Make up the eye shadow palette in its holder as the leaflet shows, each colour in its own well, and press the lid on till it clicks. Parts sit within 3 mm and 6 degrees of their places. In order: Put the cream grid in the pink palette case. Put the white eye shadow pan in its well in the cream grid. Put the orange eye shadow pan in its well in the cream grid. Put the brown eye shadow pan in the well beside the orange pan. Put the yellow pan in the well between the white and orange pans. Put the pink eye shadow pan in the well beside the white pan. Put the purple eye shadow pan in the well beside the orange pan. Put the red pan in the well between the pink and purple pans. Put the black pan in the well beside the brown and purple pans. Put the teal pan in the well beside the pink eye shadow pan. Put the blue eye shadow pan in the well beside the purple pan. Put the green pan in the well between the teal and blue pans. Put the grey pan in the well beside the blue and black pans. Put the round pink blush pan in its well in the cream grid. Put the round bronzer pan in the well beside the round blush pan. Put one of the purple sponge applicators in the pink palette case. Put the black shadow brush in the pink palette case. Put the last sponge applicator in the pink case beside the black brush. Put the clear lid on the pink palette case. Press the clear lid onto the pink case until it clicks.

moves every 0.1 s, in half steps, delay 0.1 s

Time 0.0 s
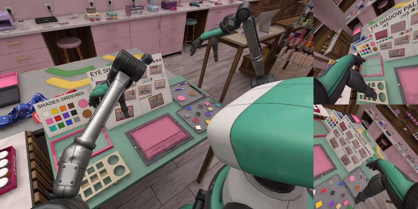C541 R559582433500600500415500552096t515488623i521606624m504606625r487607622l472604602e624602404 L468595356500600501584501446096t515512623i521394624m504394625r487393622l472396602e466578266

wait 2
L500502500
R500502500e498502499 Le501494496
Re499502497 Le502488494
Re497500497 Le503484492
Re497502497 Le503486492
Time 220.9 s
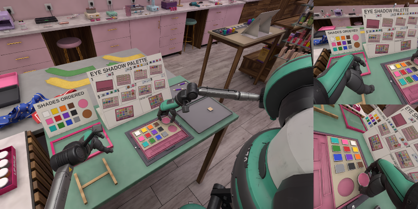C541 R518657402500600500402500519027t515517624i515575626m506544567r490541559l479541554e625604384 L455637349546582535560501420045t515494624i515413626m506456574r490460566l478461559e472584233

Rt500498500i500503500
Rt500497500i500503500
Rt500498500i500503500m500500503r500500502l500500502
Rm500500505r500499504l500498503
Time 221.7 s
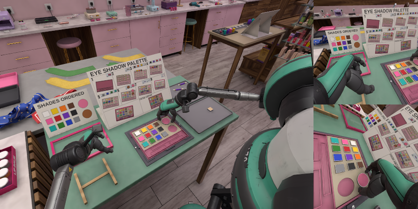C541 R518657402500600500402500519032t515514624i515579626m506543573r491540563l479539557e625604384 L455637349546582535560501420045t515494624i515413626m506456574r490460566l478461559e472584233

Rr499500501l500500501
hold
Rr500500501
R502494501
R502488501
R508482507
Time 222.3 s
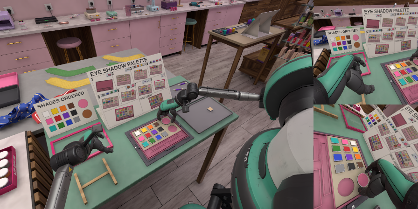C541 R518657402500600500402500519033t515514624i515579626m506543574r490540566l478539559e625604384 L455637349546582535560501420045t515494624i515413626m506456574r490460566l478461559e472584233

R516478514500502500500
R529482525500506500500
R542490536500510500500
R556494546500514500500t500499500i500501500
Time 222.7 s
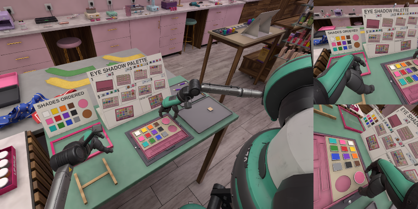C541 R522653405500600500402500521033t515514624i515579626m506543574r490540566l478539559e628601385 L455637349546582535560501420045t515494624i515413626m506456574r490460566l478461559e472584233

R566496553500518500500
R572498560500518500500i500501500
R573498563500518500500i500501500
R572498564500520500500t500499500i500502500
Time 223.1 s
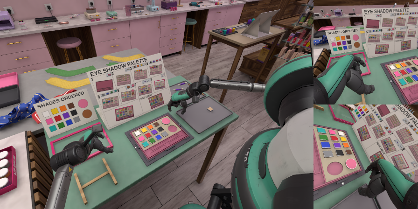C541 R535652416499600500405499532034t515513624i515580626m506543574r490540566l478539559e638593385 L455637349546582535560501420045t515494624i515413626m506456574r490460566l478461559e472584233

R572498566501520498500i500501500
R573498569501520498500t500498500i500501500
R573496569501518498500
R565498574500516500500
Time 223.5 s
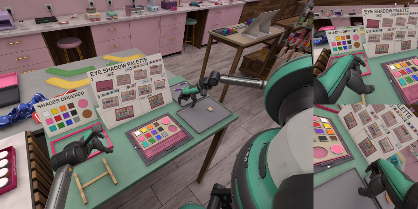C541 R548652428499600500410499543035t515512624i515581626m506543574r490540566l478539559e645591380 L455637349546582535560501420045t515494624i515413626m506456574r490460566l478461559e472584233

R546500585501512498500
R531500590501510498500
R521500588501508498500
R518502581500508500500
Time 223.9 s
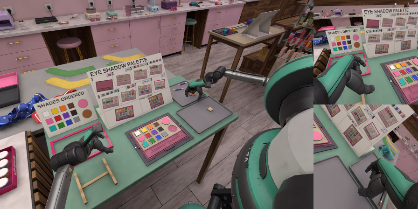C541 R560652446500600500415500553036t514511624i515582626m506543574r490540566l478539559e645590381 L455637349546582535560501420045t515494624i515413626m506456574r490460566l478461559e472584233

R517502572500506500500
R516502561502506501500
R514504550
R511510536
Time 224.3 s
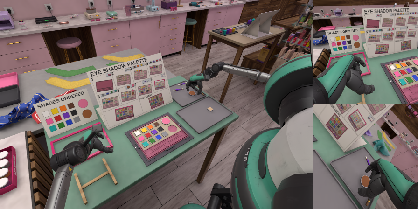C541 R564652462500600500418500557036t514511624i515582626m506543574r490540566l478539559e639588387 L455637349546582535560501420045t515494624i515413626m506456574r490460566l478461559e472584233

R506518519500502500500
R502522507
R501520503
R502514501
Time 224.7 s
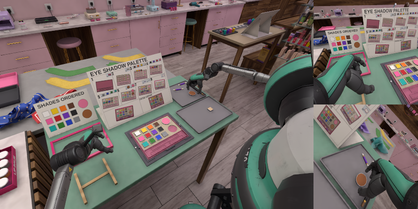C541 R565655467500600500419500558036t514511624i515582626m506543574r490540566l478539559e635590389 L455637349546582535560501420045t515494624i515413626m506456574r490460566l478461559e472584233

R500506500
hold
hold
hold
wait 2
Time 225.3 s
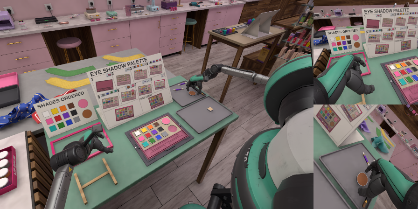C541 R565658467500600500419500558036t514511624i515582626m506543574r490540566l478539559e635591389 L455637349546582535560501420045t515494624i515413626m506456574r490460566l478461559e472584233

hold
R500500500
R497502501
R496504501
R497506501
R499506502
R500506500
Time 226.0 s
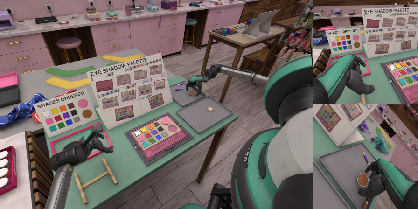C541 R565659467500600500419500558036t514511624i515582626m506543574r490540566l478539559e634591389 L455637349546582535560501420045t515494624i515413626m506456574r490460566l478461559e472584233

R498508499
R500508500
R500508500
R503508499
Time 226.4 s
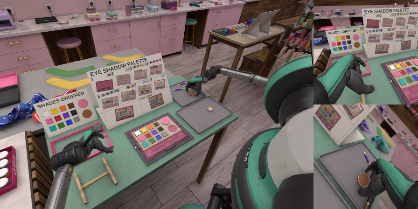C541 R564660467499600500419500558036t514511624i515582626m506543574r490540566l478539559e633592389 L455637349546582535560501420045t515494624i515413626m506456574r490460566l478461559e472584233

R500500500i500501500
Rt501500500
R500500500
hold
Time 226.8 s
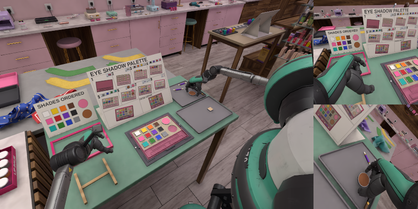C541 R564660467500600500419500558037t515511624i515582626m506543574r490540566l478539559e633592389 L455637349546582535560501420045t515494624i515413626m506456574r490460566l478461559e472584233

hold
hold
Rt500503500i500497500
R503500499t500505500i500496500
Ri500495500
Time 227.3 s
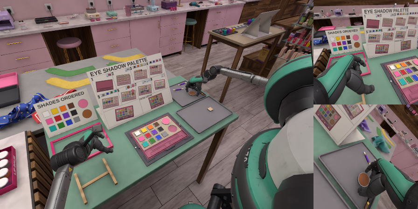C541 R564660467499600500419499558035t515512624i515582626m506543574r490540566l478539559e633592389 L455637349546582535560501420045t515494624i515413626m506456574r490460566l478461559e472584233

Rt500504500i500495500
R500500500t500504500i500495500
Ri500494500
Rt500504500i500494500
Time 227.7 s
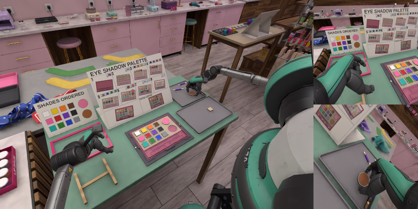C541 R565660467499600500419499558028t515517624i515577626m506543574r490540566l478539559e633592389 L455637349546582535560501420045t515494624i515413626m506456574r490460566l478461559e472584233

Rt500501500i501497500
Rt500505499i501494499m500500498r500501498l501500499
R500500500m500500497r500500497l501500497
R501492498t500507499i500493499m500500497
R501484498m500500497r500500497l500500497
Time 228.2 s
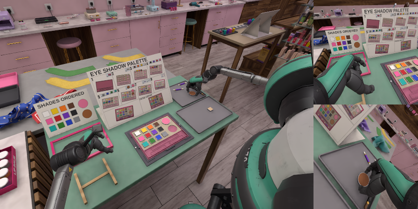C541 R565660467499600500419500558026t515518624i515575626m506543573r490540564l479539558e633592389 L455637349546582535560501420045t515494624i515413626m506456574r490460566l478461559e472584233

R498474499m500500497r500500497
R497468497m500500497l500501498
R494468487500498500500m500500497r500501498
R488474474500496500500
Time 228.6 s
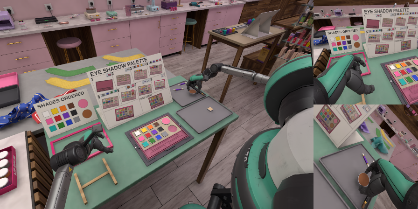C541 R564656467500600500419500558026t515518624i515574626m506543569r490540561l479539555e635590389 L455637349546582535560501420045t515494624i515413626m506456574r490460566l478461559e472584233

R480486456500492500500
R472494441500490500500
R466500430500488500500
R463500427500488500500
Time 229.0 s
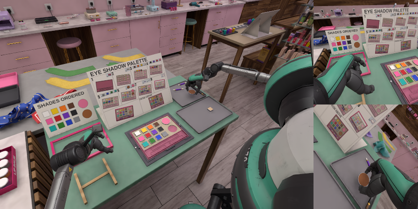C541 R561652459500600500416499554026t515518624i515574626m506543567r491541560l479540554e639588387 L455637349546582535560501420045t515494624i515413626m506456574r490460566l478461559e472584233

R461500424498488499500
R462500423498488499500
R463498421500488500500e510500491
R463498421500488500500e509500493
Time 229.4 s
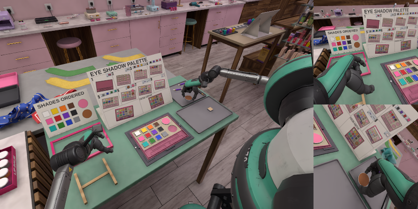C541 R553652443500600500412500547026t515518624i515574626m506543567r491541560l479540554e642590384 L455637349546582535560501420045t515494624i515413626m506456574r490460566l478461559e472584233

R463496421499486502500e504502495
R464500423497486501500
R464500423498488499500
R464500423500488500500
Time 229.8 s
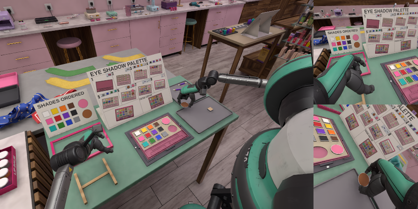C541 R546652429500600501408499540026t515518624i515574626m506543567r491541560l479540554e643590383 L455637349546582535560501420045t515494624i515413626m506456574r490460566l478461559e472584233

R461498424500488500500
R463498427499488502500
R464498430497488501500
R469500433498488499500
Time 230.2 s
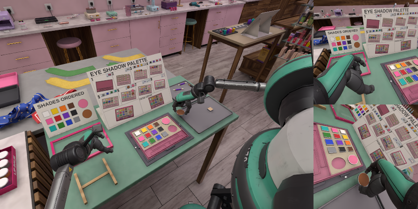C541 R537652411500600501405499531026t515518624i515574626m506543567r491541560l479540554e641592383 L455637349546582535560501420045t515494624i515413626m506456574r490460566l478461559e472584233

R469500440500490500500
R471500445500490500500
R476498449499490502500
R480498455499492502500
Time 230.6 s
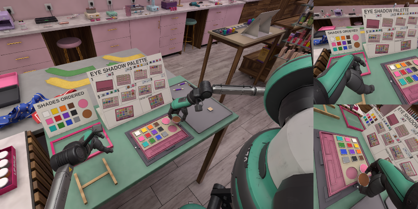C541 R531652398500600500403500523026t515518624i515574626m506543567r491541560l479540554e638596383 L455637349546582535560501420045t515494624i515413626m506456574r490460566l478461559e472584233

R483504464
R485510476500496500500
R493516485
R498520493
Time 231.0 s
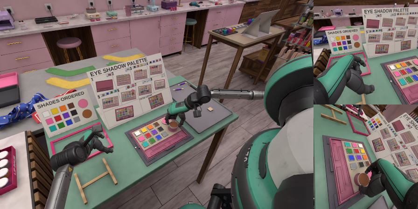C541 R527653391499600500402499519026t515518624i515574626m506543567r491541560l479540554e635599382 L455637349546582535560501420045t515494624i515413626m506456574r490460566l478461559e472584233

R501518498
R500514500
hold
hold
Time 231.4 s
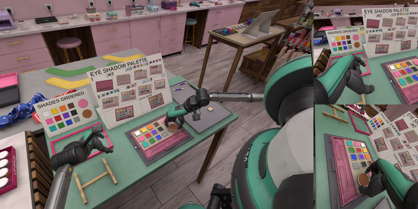C541 R527657390500600500402500519026t515518624i515574626m506543567r491541560l479540554e635601381 L455637349546582535560501420045t515494624i515413626m506456574r490460566l478461559e472584233

hold
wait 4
R499500502
hold
R499500502
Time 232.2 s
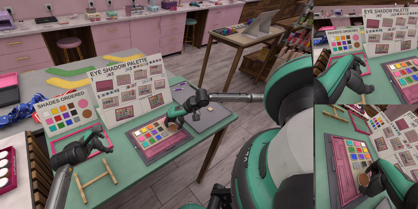C541 R527657390500600500402500519026t515518624i515574626m506543567r491541560l479540554e635601381 L455637349546582535560501420045t515494624i515413626m506456574r490460566l478461559e472584233

R499500502
R499500502
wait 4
Rt501503500i501497500
Rt500501500i500499500
Rt500499500i500501500
Rt500498500i500502500
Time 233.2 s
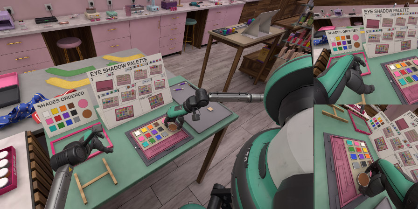C541 R527657390500600500402500519027t515517624i515575626m506543567r491541560l479540554e635601381 L455637349546582535560501420045t515494624i515413626m506456574r490460566l478461559e472584233

Rt500498500i500502500
Rt500497500i500503500
Rt500498500i500503500m500500503r500500502l500500502
Rt500499500m500500505r500500503
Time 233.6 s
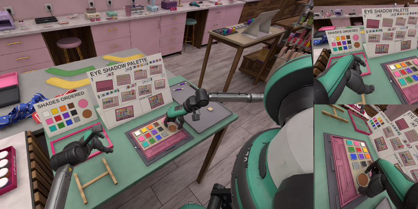C541 R527657390500600500402500519030t515515624i515577626m506543567r491541560l479540554e635601381 L455637349546582535560501420045t515494624i515413626m506456574r490460566l478461559e472584233

Rm500500506r499500504
Rl500500502
Rr500500502
Rm500500501r500500502l500500502
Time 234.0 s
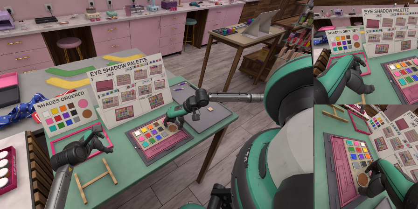C541 R527657390500600500402500519032t515514624i515579626m506543572r490541563l479540556e635601381 L455637349546582535560501420045t515494624i515413626m506456574r490460566l478461559e472584233

Rm500500501
hold
Rr500499501l500499501
hold
Rl501499501
R502496501
R501488503
R504482508500502500500t500501500i500499500
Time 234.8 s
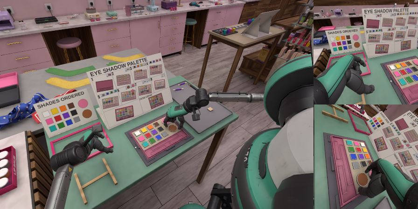C541 R527657390500600500402500519032t515514624i515579626m506543574r490540566l479539560e635601381 L455637349546582535560501420045t515494624i515413626m506456574r490460566l478461559e472584233

R507480515500506500500
R513484528500512500500t500502500i500497500
R518490545500518500500t501507499i501493499m500500498r500501498l500501498
R523494559500524500500t500501500i500499500m500500501r500501500l500501500
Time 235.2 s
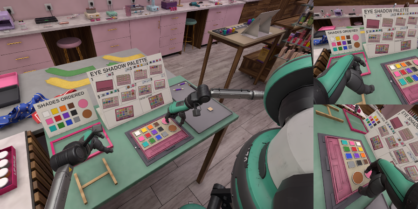C541 R529653395499600500403499525030t515515624i515577626m506543574r490540566l479539560e636599382 L455637349546582535560501420045t515494624i515413626m506456574r490460566l478461559e472584233

R526496569500528500500t500504500i500495500m500500499r500500499l500500499
R530498575501530498500t500501500i500499500m500500501r500500501l500499501
R534500578501532498500t500503500i500496500
R534500576500534500500t500505499i501494499m500500498r500500498l500500499
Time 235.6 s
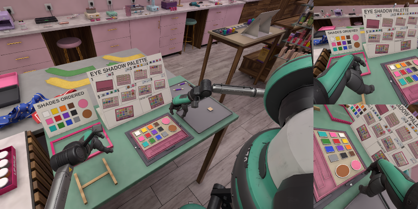C541 R534652409500600500410500543024t515519624i515573625m506543574r490540566l479539559e639597381 L455637349546582535560501420045t515494624i515413626m506456574r490460566l478461559e472584233

R534498576500534500500t500499500i500499500m500500501r500499500l500500501
R534496578501532498500t500504500i500496499m500501500r500500499l501500500
R533498580503532499500t499500501i499500501m500500502r500500501
R533498580502532501500t500504500i500498500
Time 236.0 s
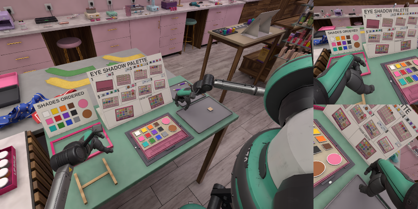C541 R541652425500600500423500563019t515522624i515569625m506544574r490540565l479539559e639598380 L455637349546582535560501420045t515494624i515413626m506456574r490460566l478461559e472584233

R533496580500534500500t500501500
R530496581500532500500t500506499i500494499m500500498r500500499l500500499
R523498583501532498500t500503500i500498500m500501500r500500501l500500501
R510500584501532498500t500503500i500497500m500500499r500501500l500501500
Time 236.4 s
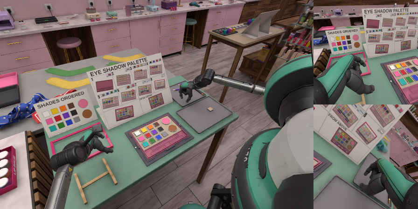C541 R548652442499600499440500580013t515526624i515566625m506543573r490540565l479539559e637600380 L455637349546582535560501420045t515494624i515413626m506456574r490460566l478461559e472584233

R494498587503532499500t500499500i500501500m500500501r500500501l500500501
R484496586502530501500t500501500i500498500
R482496581502526501500t500504499i500495499m500500498r500500498l500500498
R484498573502524501500t500501500i500499500m500501500r499500500l500500499
